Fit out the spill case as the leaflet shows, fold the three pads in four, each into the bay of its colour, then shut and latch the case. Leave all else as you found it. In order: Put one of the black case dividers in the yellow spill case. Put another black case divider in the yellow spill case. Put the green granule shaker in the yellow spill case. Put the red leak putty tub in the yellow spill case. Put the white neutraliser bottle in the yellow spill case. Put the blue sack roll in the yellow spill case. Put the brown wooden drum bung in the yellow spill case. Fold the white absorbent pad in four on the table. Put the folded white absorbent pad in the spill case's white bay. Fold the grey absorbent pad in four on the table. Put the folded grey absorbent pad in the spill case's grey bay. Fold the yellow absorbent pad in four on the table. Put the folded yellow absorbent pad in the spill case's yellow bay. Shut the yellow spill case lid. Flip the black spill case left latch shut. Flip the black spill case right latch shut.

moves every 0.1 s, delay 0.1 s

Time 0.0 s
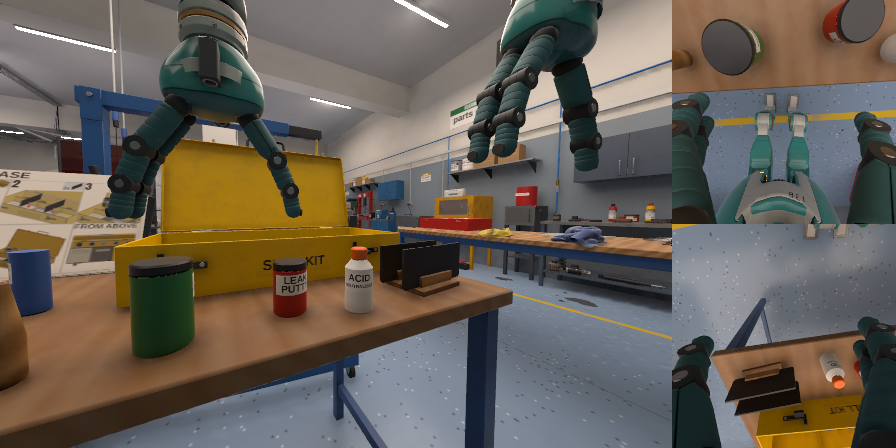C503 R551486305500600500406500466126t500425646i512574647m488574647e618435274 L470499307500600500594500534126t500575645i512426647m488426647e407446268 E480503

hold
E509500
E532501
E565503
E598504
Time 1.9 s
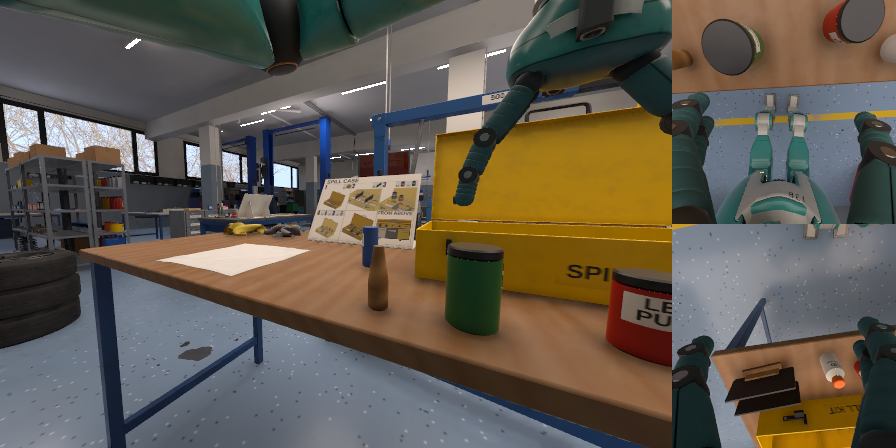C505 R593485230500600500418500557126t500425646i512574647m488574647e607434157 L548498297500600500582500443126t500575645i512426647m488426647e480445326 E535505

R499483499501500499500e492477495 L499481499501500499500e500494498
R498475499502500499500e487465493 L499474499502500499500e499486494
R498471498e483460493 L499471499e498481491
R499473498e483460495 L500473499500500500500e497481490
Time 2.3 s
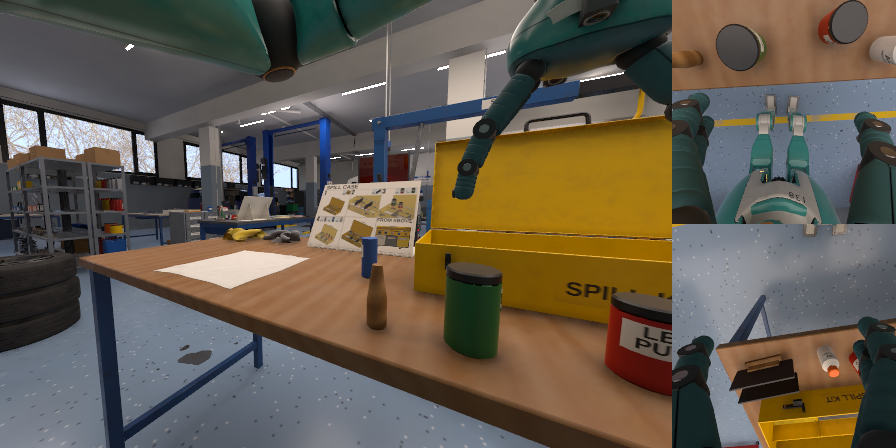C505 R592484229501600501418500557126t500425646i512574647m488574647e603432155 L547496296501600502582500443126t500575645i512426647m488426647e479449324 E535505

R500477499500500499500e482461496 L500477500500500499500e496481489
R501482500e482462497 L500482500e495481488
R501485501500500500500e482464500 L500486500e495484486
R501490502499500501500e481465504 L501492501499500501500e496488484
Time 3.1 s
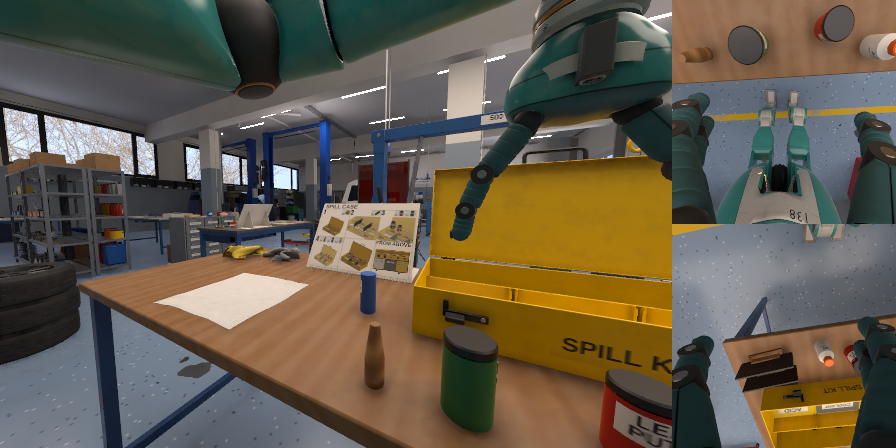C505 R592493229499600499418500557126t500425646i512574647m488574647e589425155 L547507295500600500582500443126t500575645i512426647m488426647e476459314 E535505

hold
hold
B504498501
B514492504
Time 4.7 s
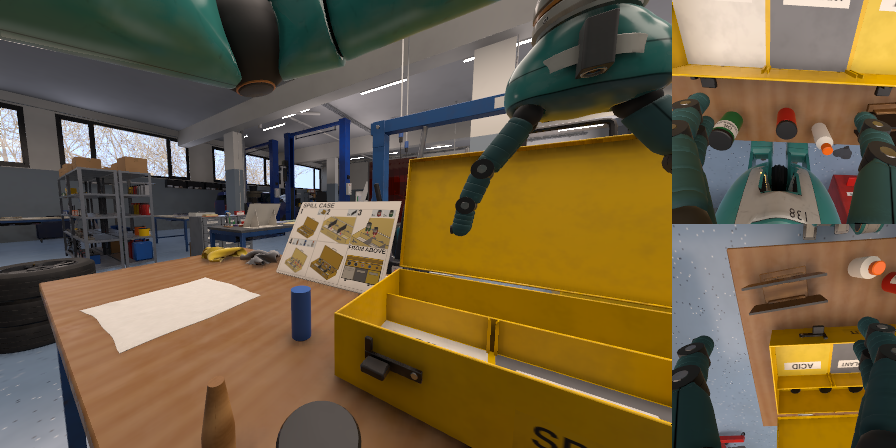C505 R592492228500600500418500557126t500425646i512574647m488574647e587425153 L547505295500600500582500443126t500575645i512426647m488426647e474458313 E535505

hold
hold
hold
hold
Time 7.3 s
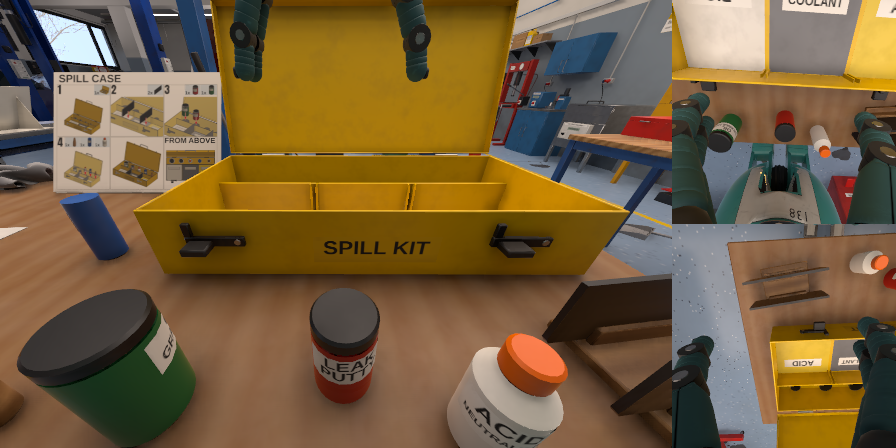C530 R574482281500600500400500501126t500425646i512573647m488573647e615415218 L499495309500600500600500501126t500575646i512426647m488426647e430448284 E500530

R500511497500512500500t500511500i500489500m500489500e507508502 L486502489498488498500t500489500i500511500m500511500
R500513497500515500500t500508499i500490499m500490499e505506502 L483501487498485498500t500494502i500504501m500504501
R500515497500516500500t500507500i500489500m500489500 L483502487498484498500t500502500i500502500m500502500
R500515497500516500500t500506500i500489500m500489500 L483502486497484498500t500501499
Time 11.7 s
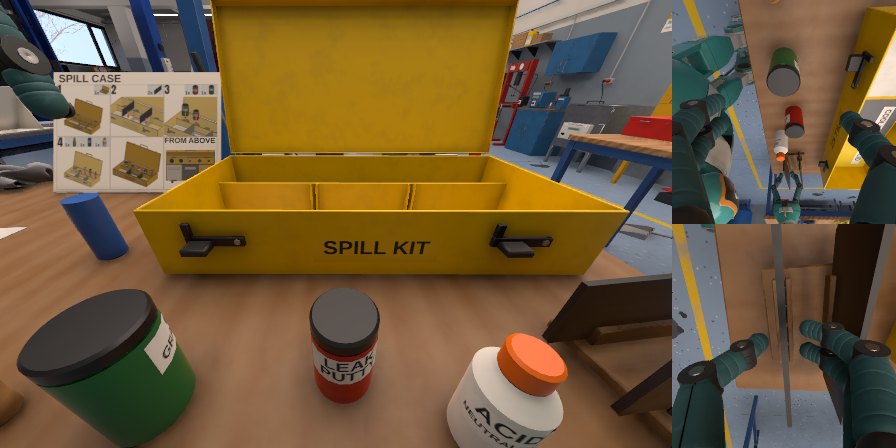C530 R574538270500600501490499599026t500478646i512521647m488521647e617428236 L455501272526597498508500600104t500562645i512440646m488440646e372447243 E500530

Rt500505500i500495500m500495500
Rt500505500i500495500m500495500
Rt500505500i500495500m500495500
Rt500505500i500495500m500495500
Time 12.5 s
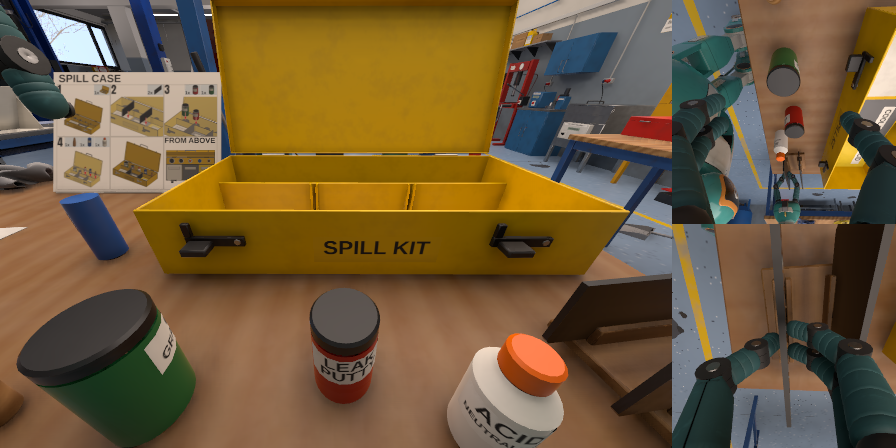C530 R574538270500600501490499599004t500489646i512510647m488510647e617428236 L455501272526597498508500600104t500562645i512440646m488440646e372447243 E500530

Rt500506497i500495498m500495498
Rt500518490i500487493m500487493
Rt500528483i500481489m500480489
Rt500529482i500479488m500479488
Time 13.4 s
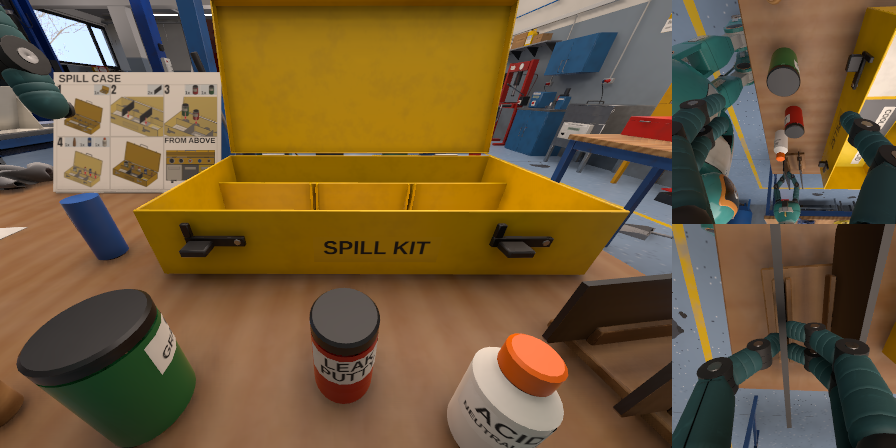C530 R574538270500600501490499599000t500492645i512507646m488508646e617428236 L455501272526597498508500600104t500562645i512440646m488440646e372447243 E500530

R500476500
R501470500
R501462501
R500458502499499500500
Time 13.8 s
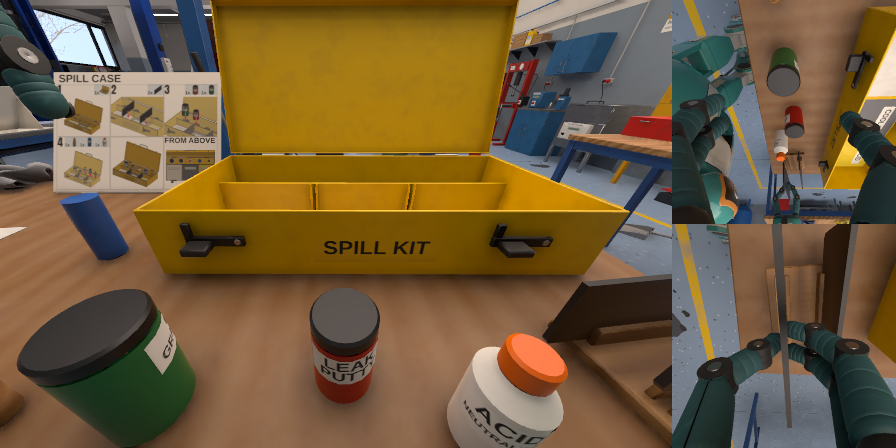C530 R574526270500600501490499599000t500492645i512507646m488508646e621427229 L455501272526597498508500600104t500562645i512440646m488440646e372447243 E500530

R493462506499497500500
R485470511500493500500
R477483517500488500500
R472493522500485500500e472484527
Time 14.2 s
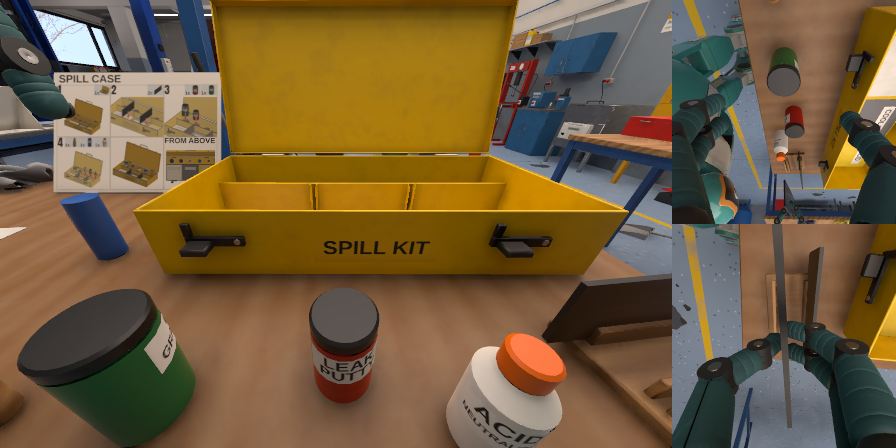C530 R571511273499600500484499599000t500492645i512508646m488508646e621425225 L455501272526597498508500600104t500562645i512440646m488440646e372447243 E500530

R468499524500484500500e472493534
R467501525500484500500e476501535
R470500523500485500500e479505530 Le499501500
R473498520500486500500e485511527
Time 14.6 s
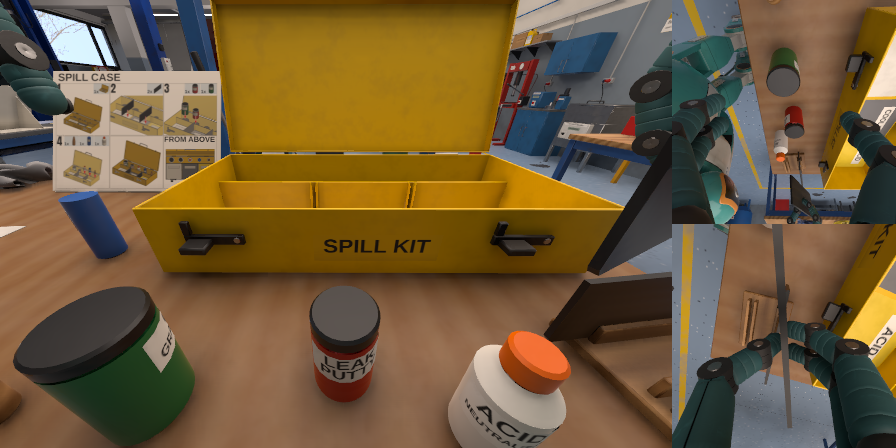C530 R557509283500600500461500592000t500492645i512508646m488508646e609420238 L455500272526597498508500600104t500562645i512440646m488440646e372446243 E500530

R475497517501487501500e496524526
R481501513500490501500e506538526
R490500509500495501500e510538519
R496498505501498501500e507522508
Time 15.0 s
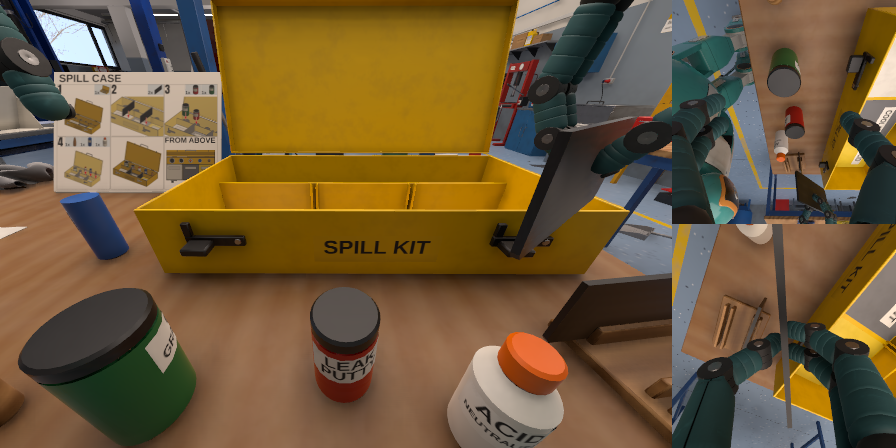C530 R546509291500600499444500583000t500492645i512508646m488508646e606431251 L455501272526597498508500600104t500562645i512440646m488440646e372447243 E500530

Re503509503
hold
hold
hold
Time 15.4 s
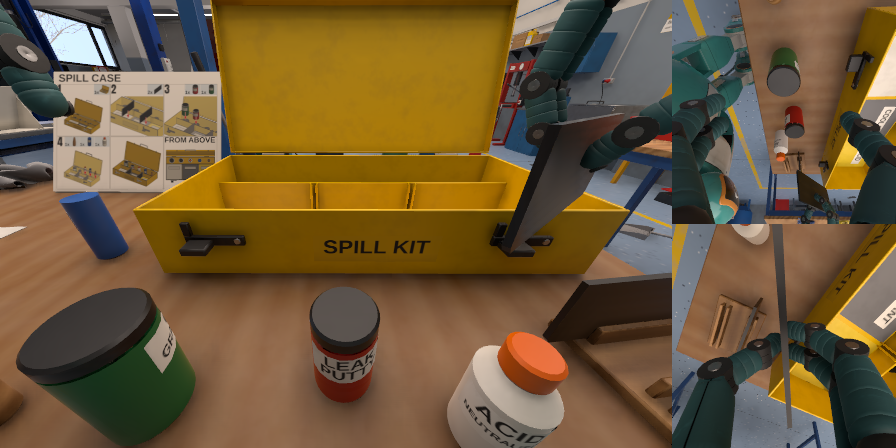C530 R545509292499600500443500582000t500492645i512508646m488508646e608437253 L455500272526597498508500600104t500562645i512440646m488440646e372447243 E500530

hold
R505480499e500485490
R510459498e500471480
R510451499e499470478
R508458499
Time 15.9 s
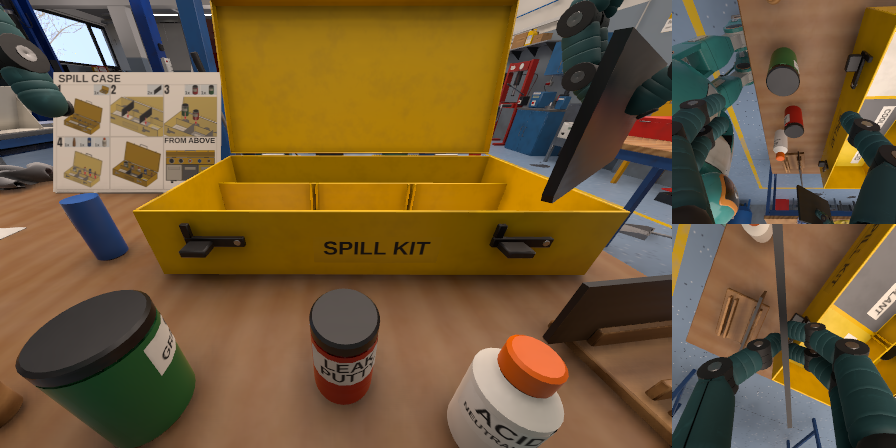C530 R547500291499600500443499582000t500492645i512508646m488508646e608430248 L455500272526597498508500600104t500562645i512440646m488440646e372447243 E500530

R505474500
R502492500
hold
hold
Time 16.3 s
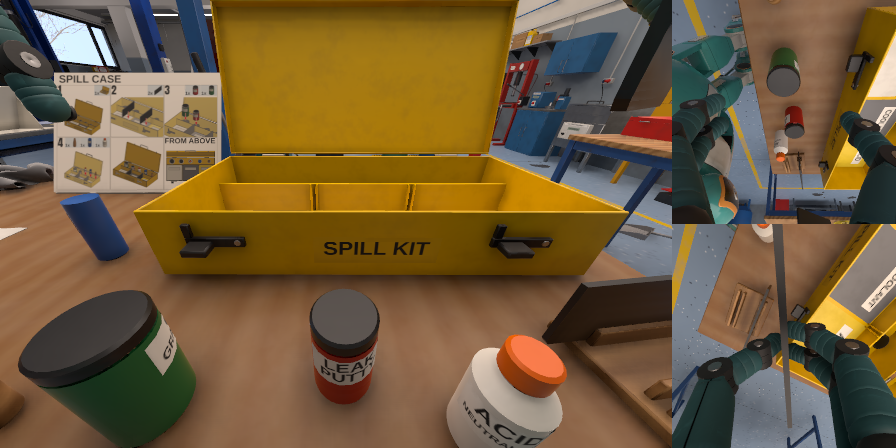C530 R550489291499600500443499582000t500492645i512508646m488508646e608426244 L455501272526597497508500600104t500562645i512440646m488440646e372447243 E500530

R510503496501496499500
R522507492501492498500
R534509489502489498500
R543511486502486498500
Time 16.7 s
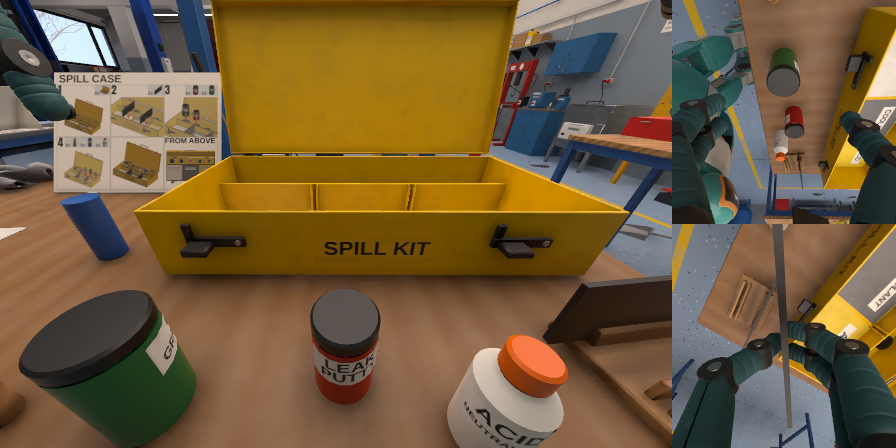C530 R556491289501600501436499577000t500492645i512508646m488508646e612427241 L455501272526597498508500600104t500562645i512440646m488440646e372447243 E500530

R546512485502484498500
R545513486503484498500
R544514485503484498500
R544514485502484498500
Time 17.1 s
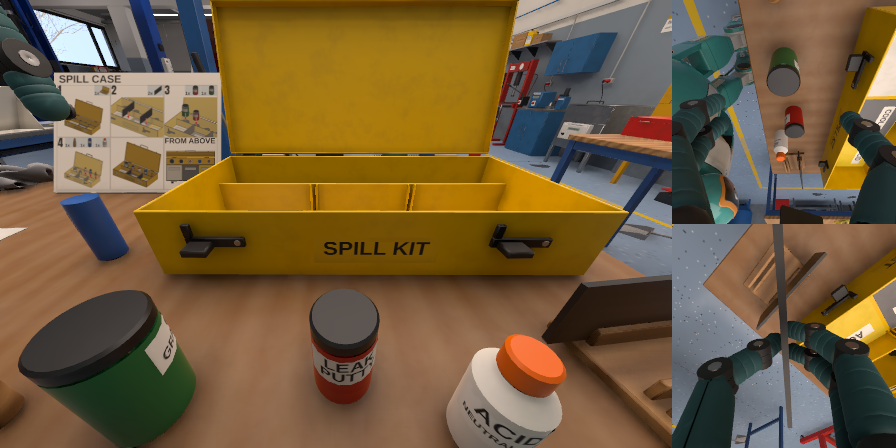C530 R576496283502600506420498560000t500492645i512508646m488508646e625433227 L455501272526597498508500600104t500562645i512440646m488440646e372447243 E500530

R545512485502485497500
R544511485502485497500
R540510487502486498500
R534509489502487498500e512524469
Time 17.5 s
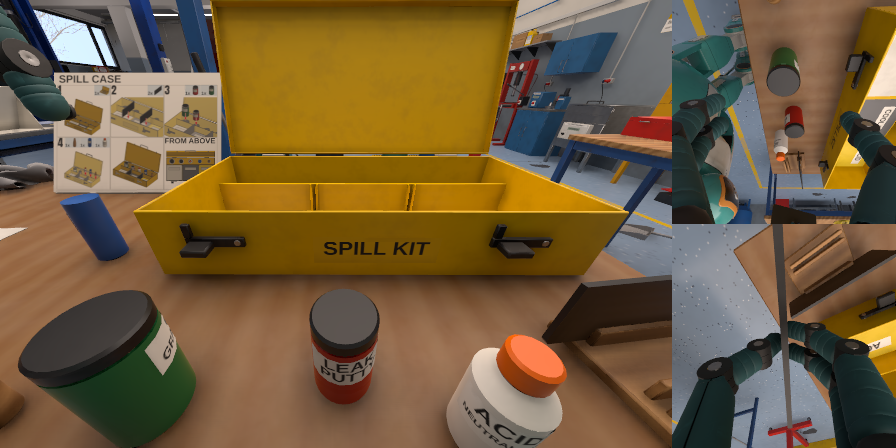C530 R593501277503599510409499542000t500492645i512508646m488508646e635443210 L455501272526597498508500600104t500562645i512440646m488440646e372447243 E500530

R527507492502490498500
R519505494501493499500
R510502496500496499500
R503501499500499499500
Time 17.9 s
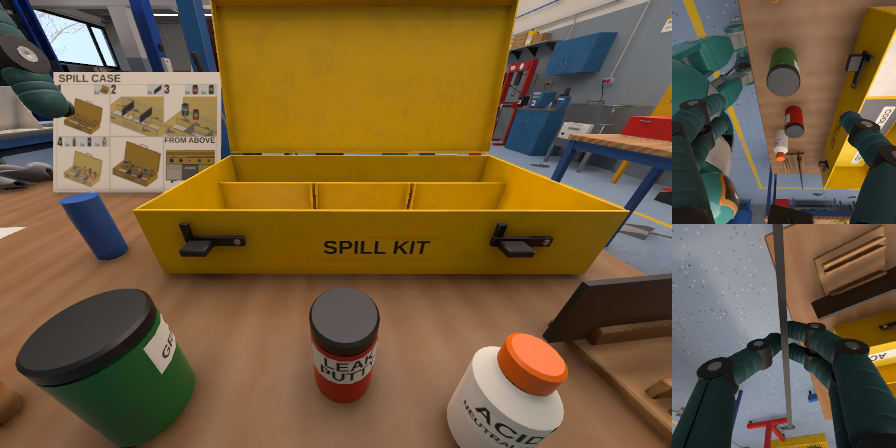C530 R606504273503599513404500527000t500492645i512508646m488508646e639452199 L455500272526597498508500600104t500562645i512440646m488440646e372447243 E500530

hold
hold
hold
Re501505502
hold
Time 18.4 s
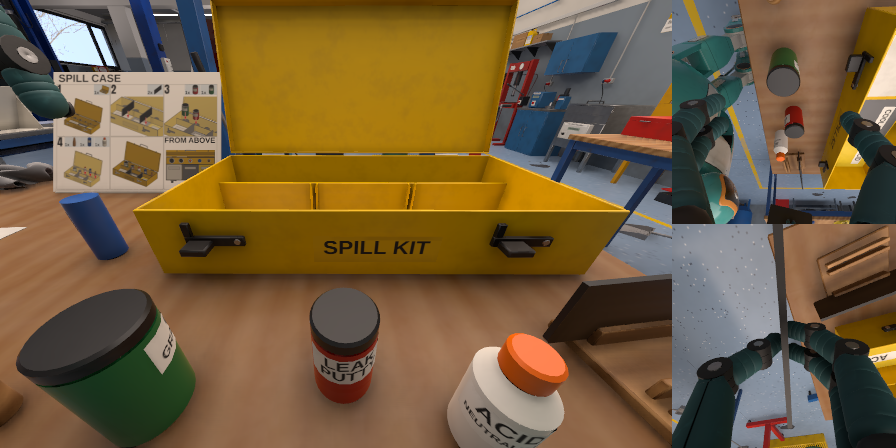C530 R607504272504599513403500526000t500492645i512508646m488508646e639452198 L455500272526597498508500600104t500562645i512440646m488440646e372447243 E500530

Re503511502
Re503514504
Re503514504
Re503516504
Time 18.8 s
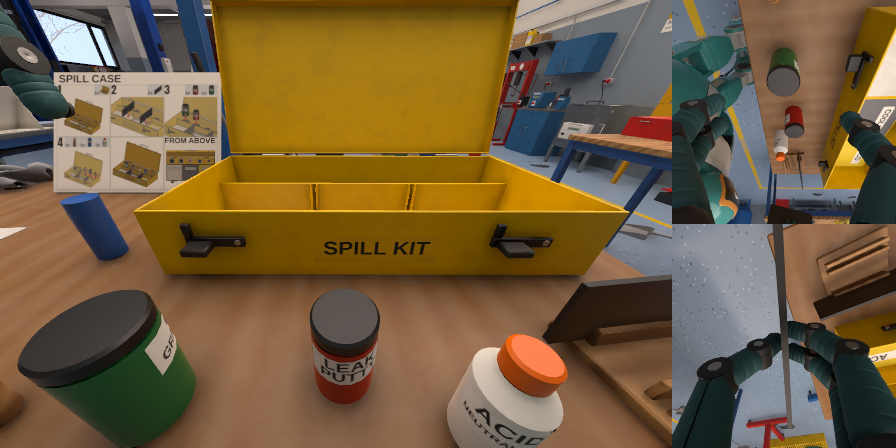C530 R606505273504599513403500526000t500492645i512508646m488508646e640457200 L455501272526597498508500600104t500562645i512440646m488440646e372447243 E500530

Re503517504
Re502516506
Re502517506
Re502519507
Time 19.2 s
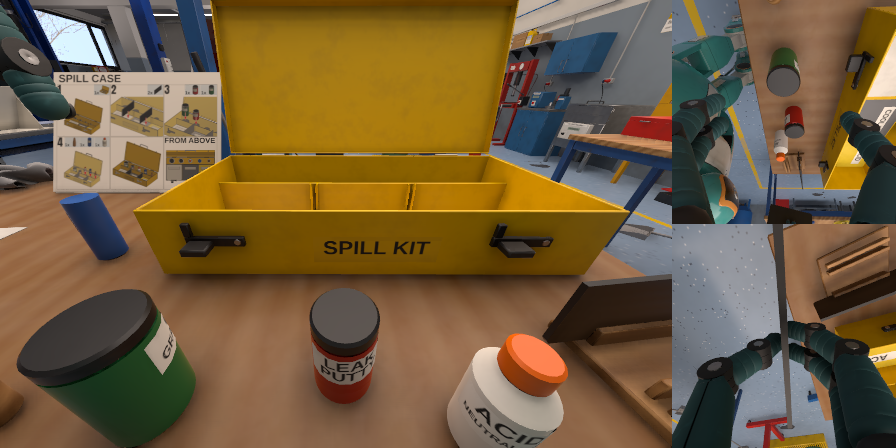C530 R607505272504599513403500526000t500492645i512508646m488508646e641464202 L455501272526597498508500600104t500562645i512440646m488440646e372447243 E500530

Re500525509
Re500527511
Re499525511
Re498521511
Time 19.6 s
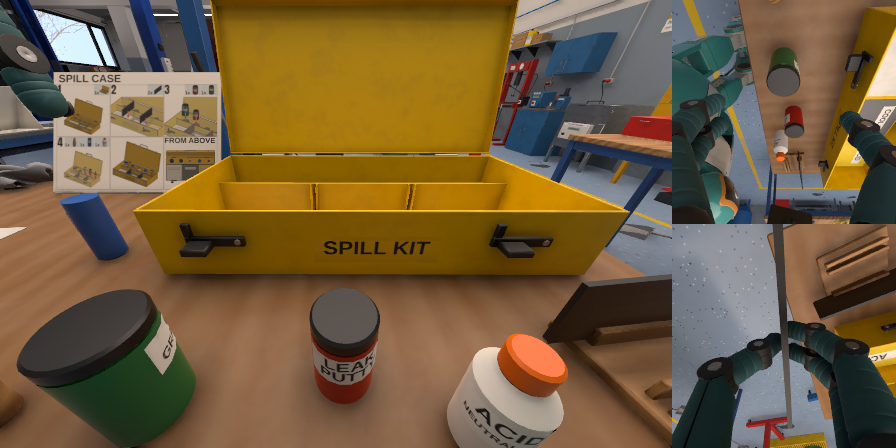C530 R607504272504599514403500526000t500492645i512508646m488508646e641474206 L455500272526597498508500600104t500562645i512440646m488440646e372447243 E500530

hold
Rt500527483i500478488
hold
hold
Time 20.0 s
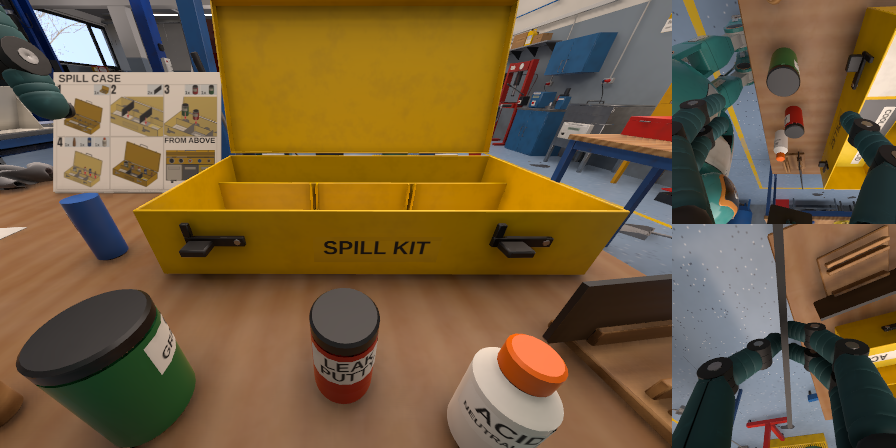C530 R607504273504599513403500526000t500492645i512508646m488508646e641480208 L455501272526597498508500600104t500562645i512440646m488440646e372447243 E500530

R489500504500499500500e501483502
R479500508499499500500
R476500511499498500500
R476500513
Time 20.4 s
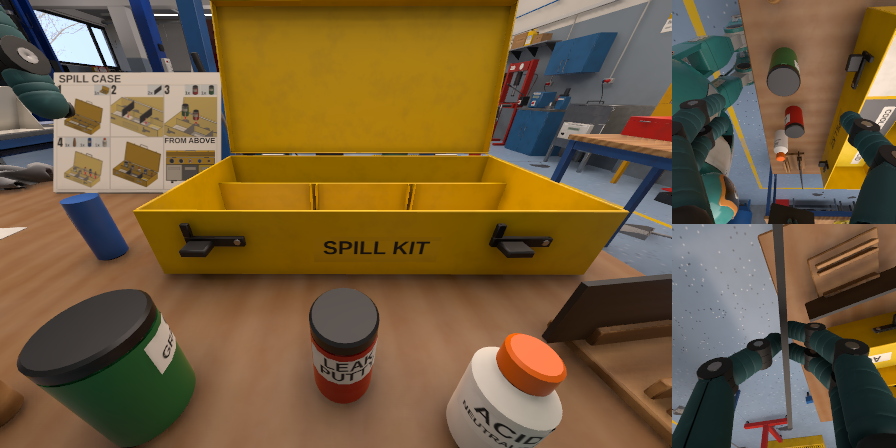C530 R602505274504599512403501525000t500492645i512507646m488508646e641473210 L455501272525597498508500600104t500562645i512440646m488440646e372447243 E500530

R477500513500499501500e495472517 Le500500500
R478500512499499501500e495480520 Le500500500
R478500512499498501500e495496525
R478499512
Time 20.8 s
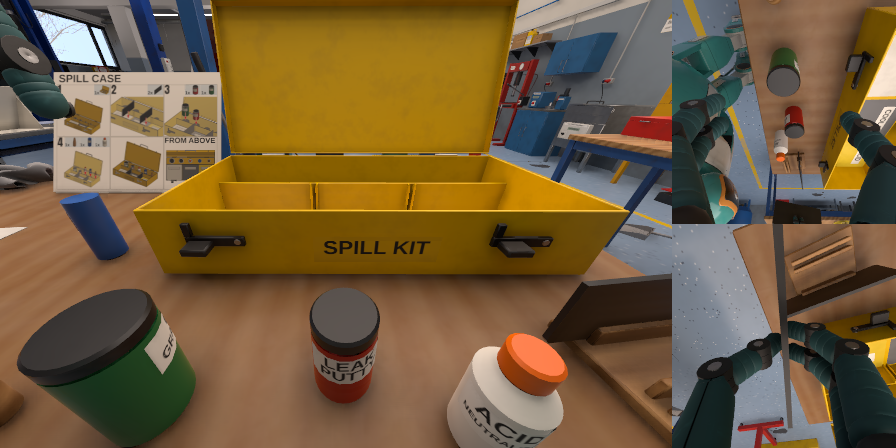C530 R591505280504599511403501523000t500492645i512507646m488508646e639461218 L455501272525597498508500600104t500562645i512440646m488440646e372447243 E500530

R478499512500498501500
R471500515499498501500e487520542
R461500520499498500500e481511550
R457500523499497500500e476499550
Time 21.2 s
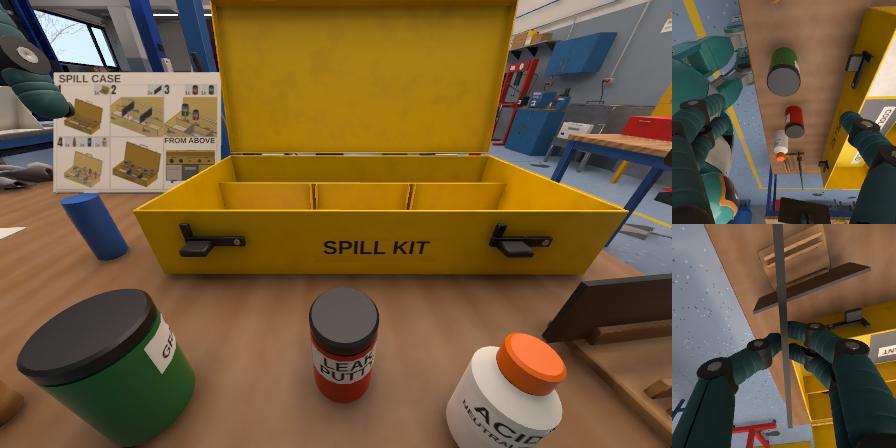C530 R579505286502599510402500520000t500492645i512507646m488508646e635468234 L455500272525597498508500600104t500562645i512440646m488440646e372447243 E500530

R457500522499497501500e475492543
R457501520499497501500e473487539
R457502519499497500500e471488537
R457503520499497501500e467496537
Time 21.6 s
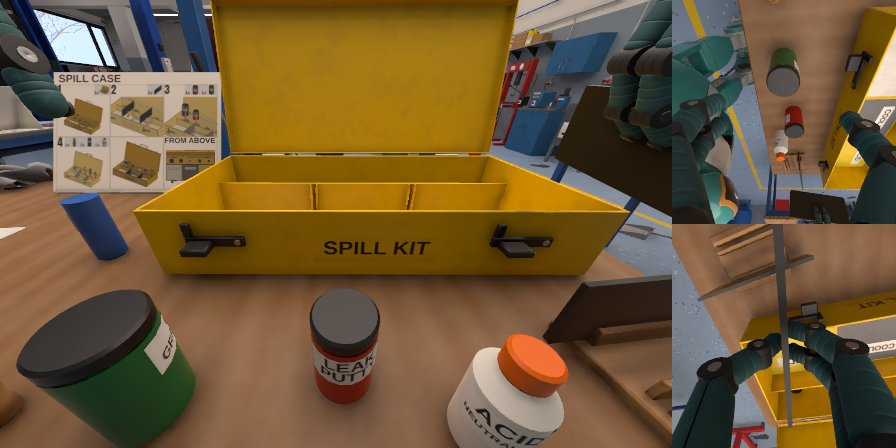C530 R559506296502600508401501516000t500492645i512507646m488508646e624466254 L455501272525597498508500600104t500562645i512440646m488440646e372447243 E500530

R457501522499497501500e466494534
R459500523499498501500e465493530
R460498523499498501500e463496527
R459499522499497501500
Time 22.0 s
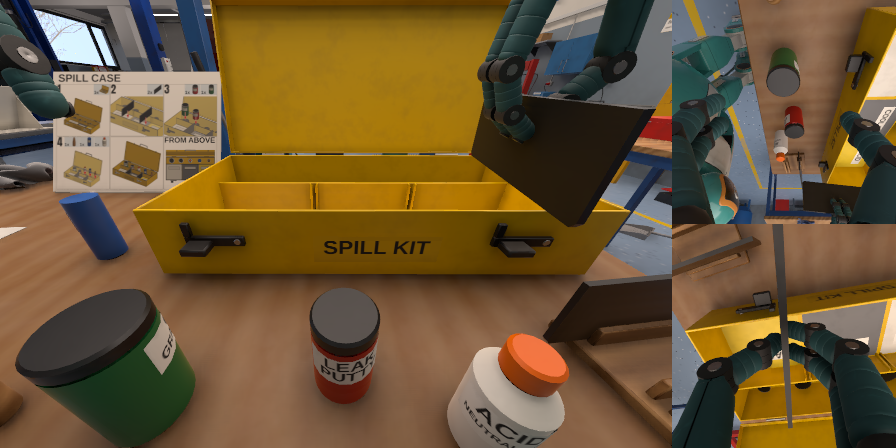C530 R543506304501600506401501512000t500492645i512507646m488508646e609463270 L455500272525597498508500600104t500562645i512440646m488440646e372447243 E500530

R457502521499497500500
R456502521499497500500t500526484m500477487
R457500522500497501500
R458500521500497501500
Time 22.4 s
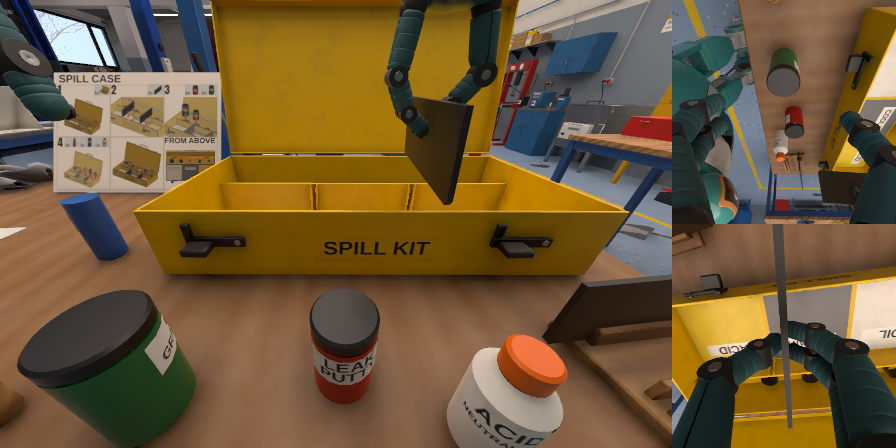C530 R524507314501600503400501508000t500492645i512507646m488508646e590463281 L455501272525597498508500600104t500562645i512440646m488440646e372447243 E500530

R458499520499497501500
R457499521499497501500
R457501522499498500500
R459503520500498500500
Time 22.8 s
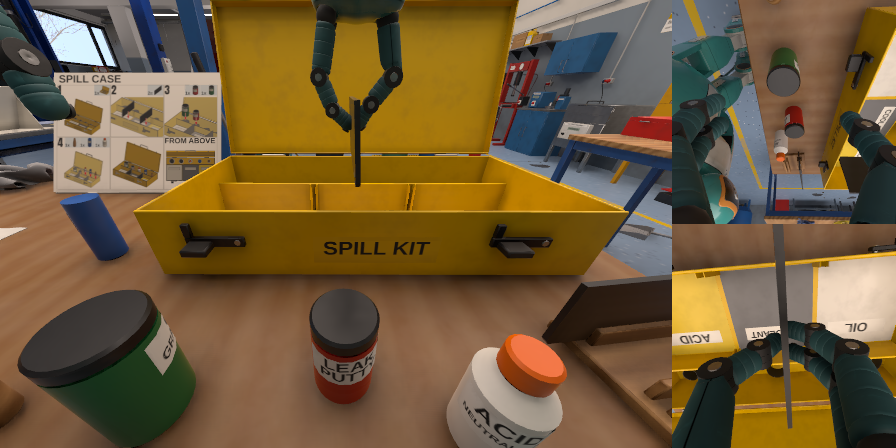C530 R503506325500600500400500503000t500492645i512507646m488508646e569463286 L455501272525597498508500600104t500562645i512440646m488440646e372447243 E500530

R463505518500497501500
R475509512
R489514506
R498511503
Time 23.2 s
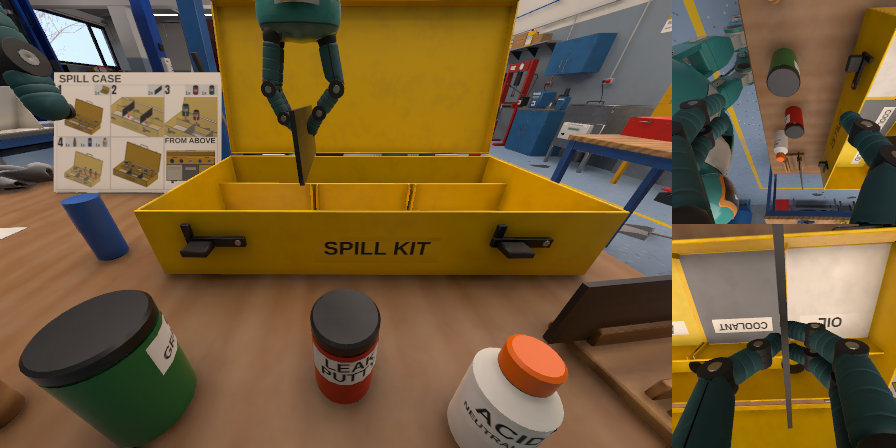C530 R489510331500600499400500500000t500492645i512507646m488508646e549462286 L455501272526597498508500600104t500562645i512440646m488440646e372447243 E500530

R500505501
hold
hold
R501503500
R501507501500500501500
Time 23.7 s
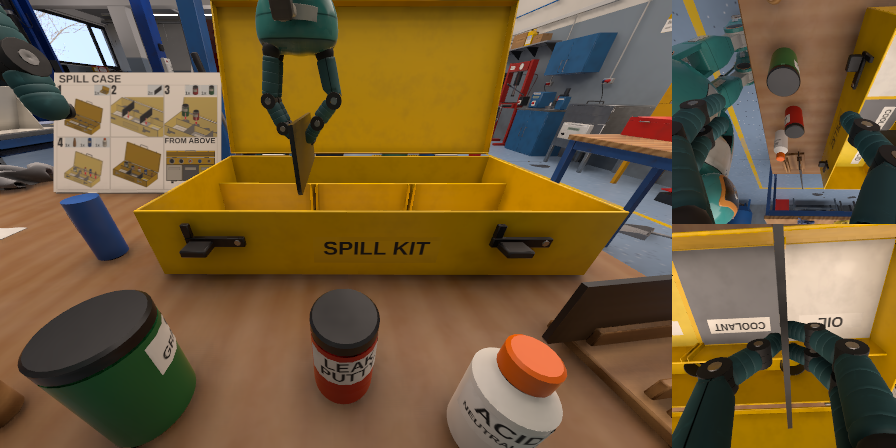C530 R489512332499600500400499500000t500492645i512507646m488508646e548464286 L455501272526597498508500600104t500562645i512440646m488440646e372447243 E500530

R501511502500500503500
R501512502500500503500
R501512501499500502500
R500511500e503503501
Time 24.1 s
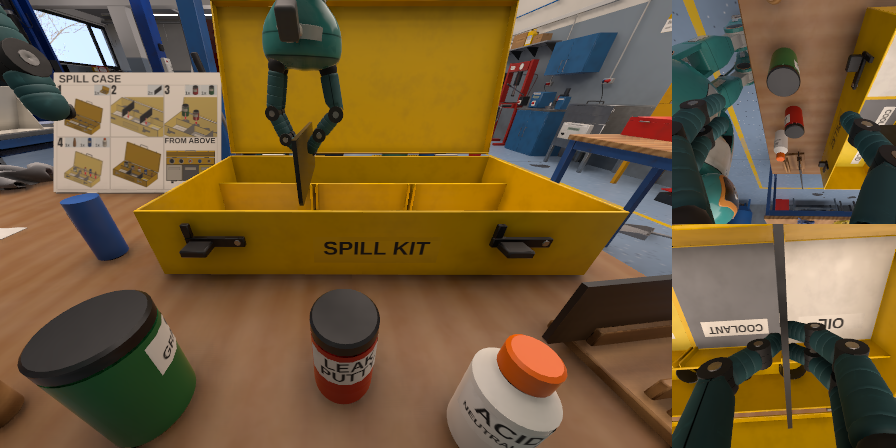C530 R489516332496600500400496500000t500492645i512507646m488508646e550467287 L455501272526597498508500600104t500562645i512440646m488440646e372447243 E500530

R500510499
R500510499
R500510499
R500510499
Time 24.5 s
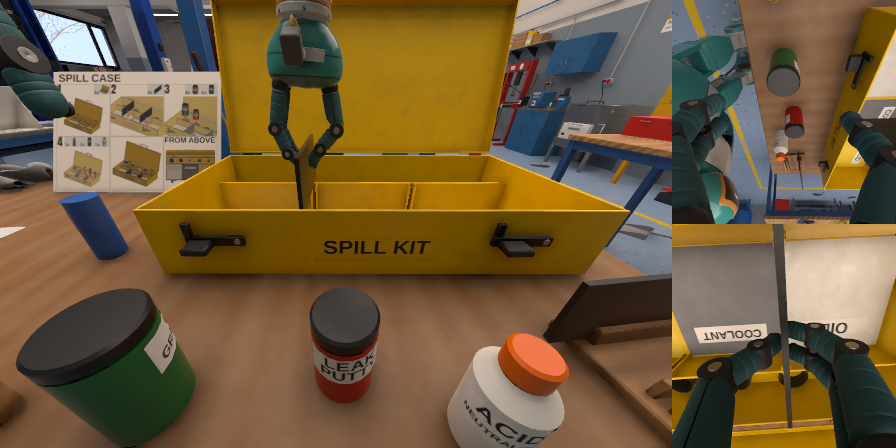C530 R489520332496600499400496500000t500492645i512507646m488508646e551469287 L455500272526597498508500600104t500562645i512440646m488440646e372447243 E500530

R500508499
R499506500
R499505500
R500504501
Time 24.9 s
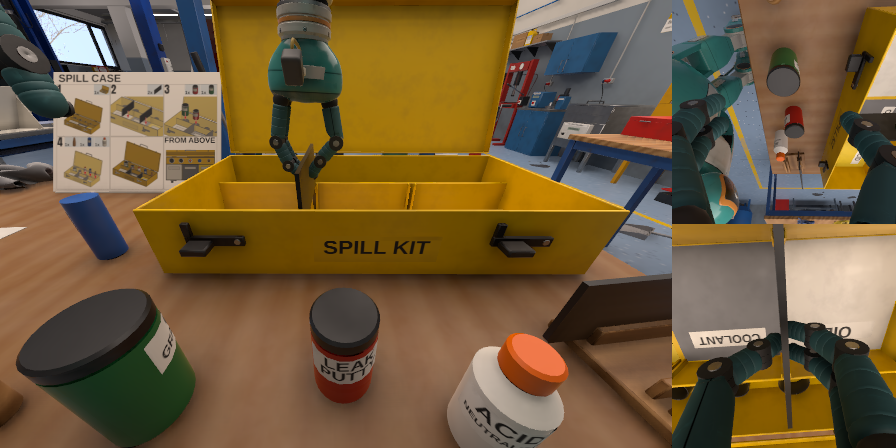C530 R489525332496600499400496500000t500492645i512507646m488508646e551471287 L455500272526597498508500600104t500562645i512440646m488440646e372447243 E500530

hold
hold
hold
R501503500
R501506500
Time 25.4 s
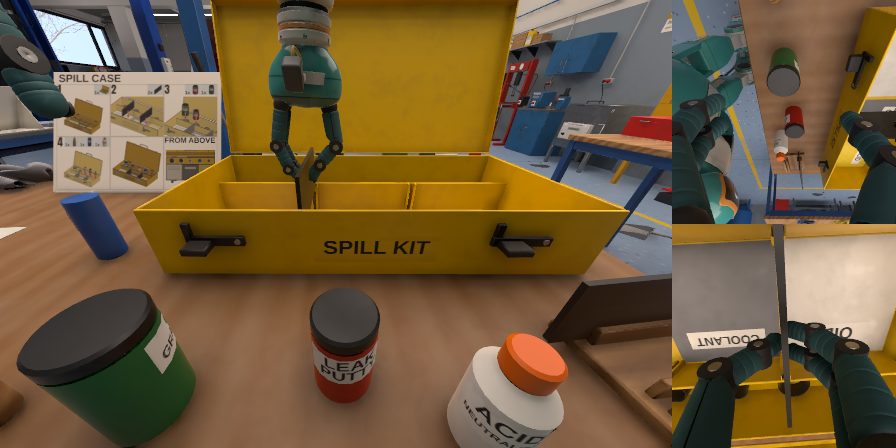C530 R489526332496600499400496500000t500492645i512507646m488508646e551471287 L455500272526597498508500600104t500562645i512440646m488440646e372447243 E500530

R500509500
R500511501
R501512501
R501511501
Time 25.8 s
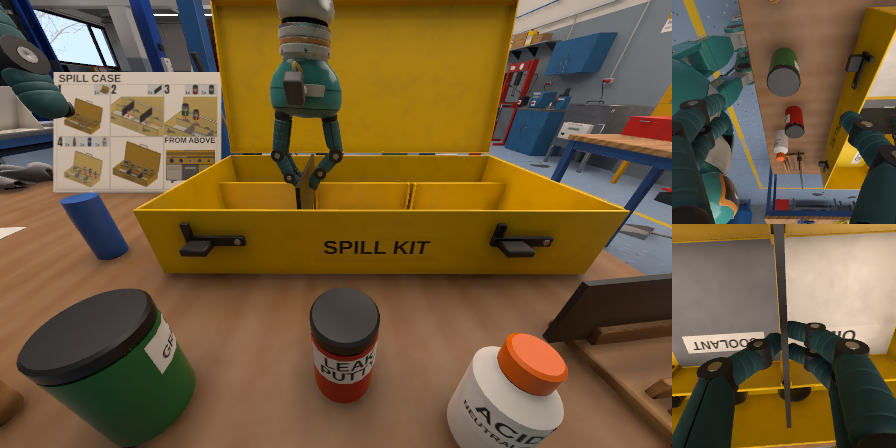C530 R489529332495600499400495500000t500492645i512508646m488507646e551473287 L455500272526597498508500600104t500562645i512440646m488440646e372447243 E500530

R501511501
R501511501
R502511501
R502510500
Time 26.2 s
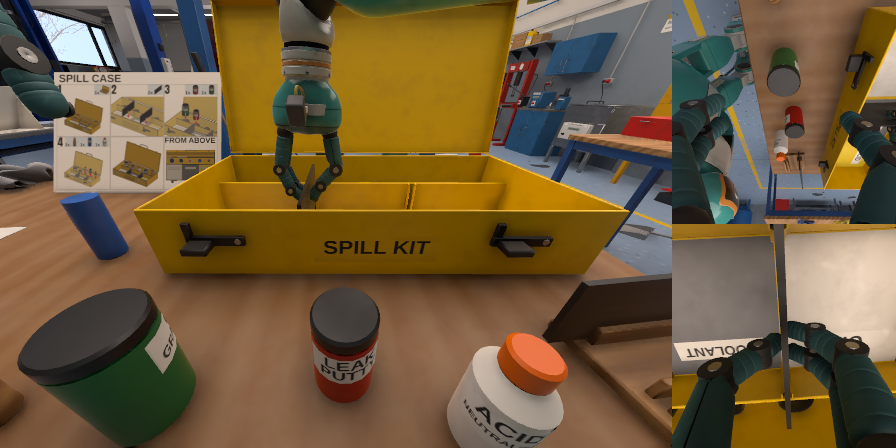C530 R489534332495600499400495500000t500492645i512508646m488507646e551476287 L455500272526597498508500600104t500562645i512440646m488440646e372447243 E500530

R502507500
R501505501
R501503501
hold
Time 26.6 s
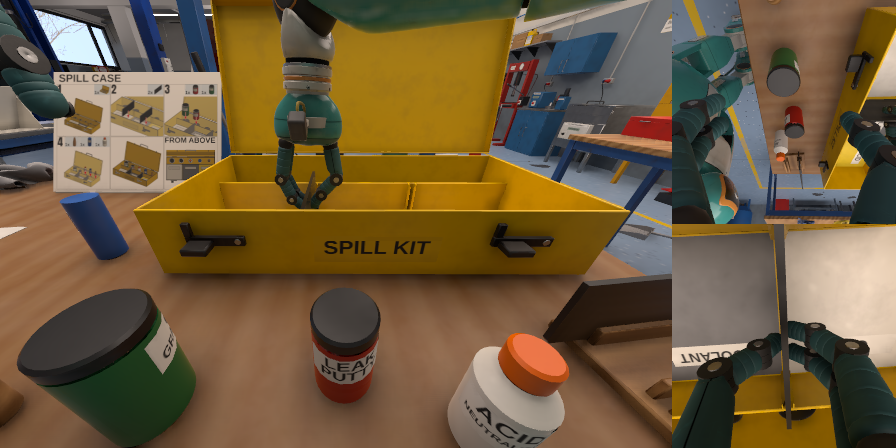C530 R489537332495600499400495500000t500492645i512508646m488507646e551478286 L455500272526597498508500600104t500562645i512440646m488440646e372447243 E500530

hold
R501503500
R501504500
R501504501
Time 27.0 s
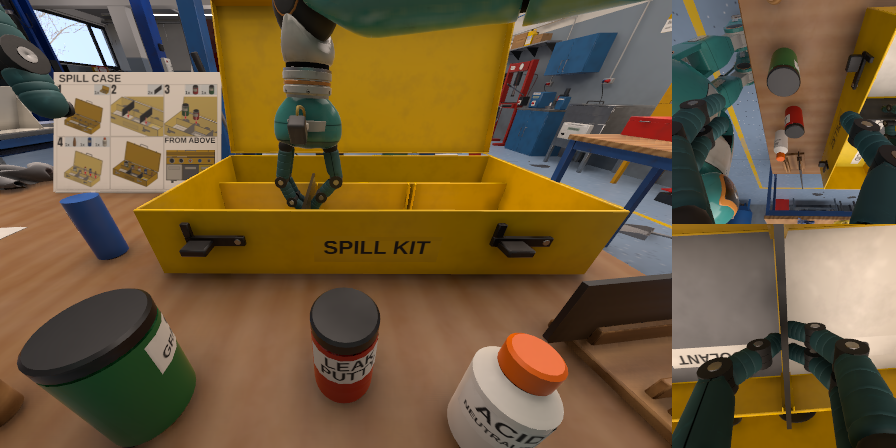C530 R489538332495600499400495500000t500492645i512508646m488508646e551478286 L455500272526597498508500600104t500562645i512440646m488440646e372447243 E500530

R501504501
hold
hold
hold
R501504501
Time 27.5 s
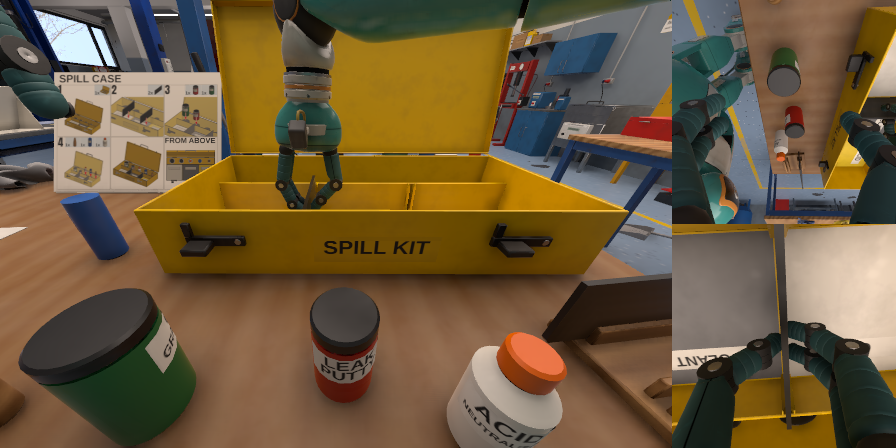C530 R489539332495600499400495500000t500492645i512508646m488507646e551479286 L455501272526597498508500600104t500562645i512440646m488440646e372447243 E500530

R501506501
hold
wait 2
R501503501
R501501501
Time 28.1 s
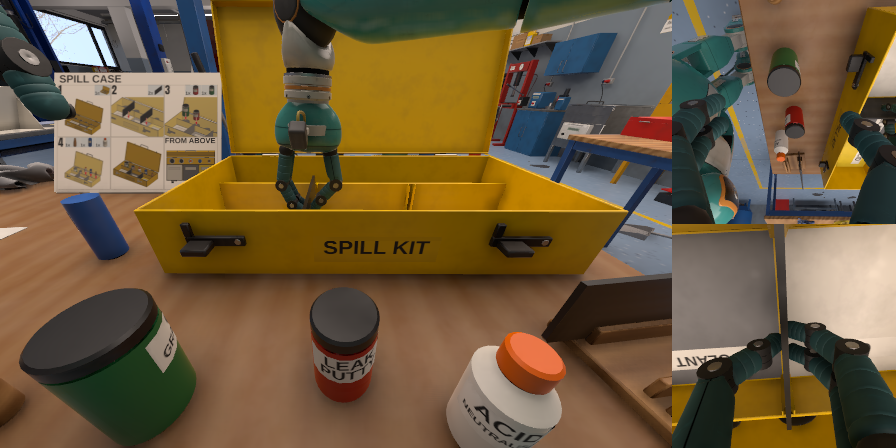C530 R489539332495600499400495500000t500492645i512508646m488507646e551479286 L455501272526597498508500600104t500562645i512440646m488440646e372447243 E500530

R501499501
R500497502
hold
R500497501501500500500
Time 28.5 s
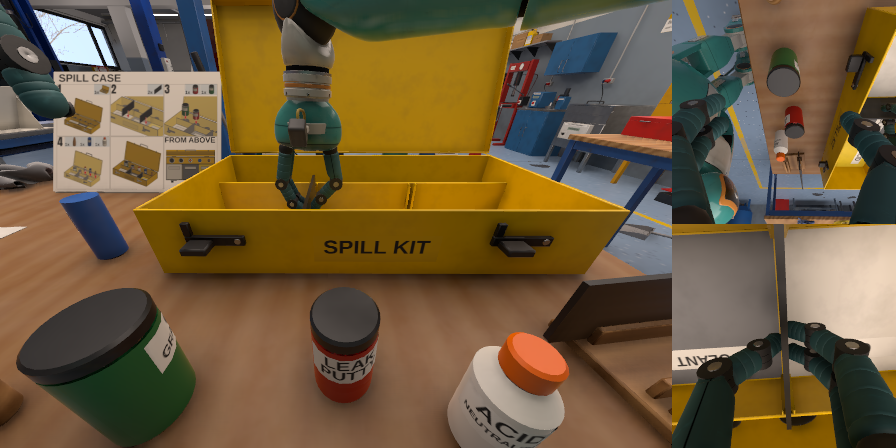C530 R489539332496600499400496500000t500492645i512508646m488507646e551479286 L455500272526597498508500600104t500562645i512440646m488440646e372447243 E500530

hold
hold
R501500502t500520490i500483491m500482491
Rt500507497i500494497m500494497
